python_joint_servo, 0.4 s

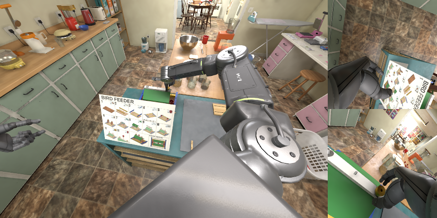R joints 94 54 -121 86 52 -61 99, 585 -406 169, -1 -1 -100, 67 -74 0, 42, tips 13 12 105, 20 67 105, 5 67 105, -8 34 55, -18 33 50. L joints 117 66 -118 108 117 -59 135, 504 202 356, 22 -89 -40, 2 -41 91, 25, tips 13 -13 105, 13 -66 106, 6 -37 62, -8 -34 56, -18 -33 50. Torso joints 882. Base. Head -35 52. Camera 116 -43 685, 50 -35 -79, -57 -82 0
right.servo_j([1.642, 0.947, -2.118, 1.500, 0.915, -1.071, 1.722])
right.gripper.move(0.042)
right.move_thumb(0.013, 0.012, 0.105)
right.move_index(0.020, 0.067, 0.105)
right.move_middle(0.005, 0.067, 0.105)
right.move_ring(-0.008, 0.034, 0.055)
right.move_little(-0.018, 0.033, 0.050)
left.servo_j([2.050, 1.147, -2.054, 1.893, 2.037, -1.035, 2.356])
left.gripper.move(0.025)
left.move_thumb(0.013, -0.013, 0.105)
left.move_index(0.013, -0.066, 0.106)
left.move_middle(0.006, -0.037, 0.062)
left.move_ring(-0.008, -0.034, 0.056)
left.move_little(-0.018, -0.033, 0.050)
torso.move(0.882)
base.move(0.000, 0.000, 0.000)
head.move(-0.611, 0.906)

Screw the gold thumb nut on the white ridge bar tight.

right.servo_j([1.674, 1.098, -2.161, 1.479, 1.221, -0.519, 0.705])
right.move_thumb(0.013, 0.013, 0.105)
right.move_middle(0.005, 0.066, 0.105)
right.move_ring(-0.008, 0.034, 0.056)
left.servo_j([2.048, 1.145, -2.054, 1.891, 2.038, -1.034, 2.355])
left.move_middle(0.005, -0.037, 0.062)
left.move_ring(-0.008, -0.034, 0.055)
head.move(-0.608, 0.907)
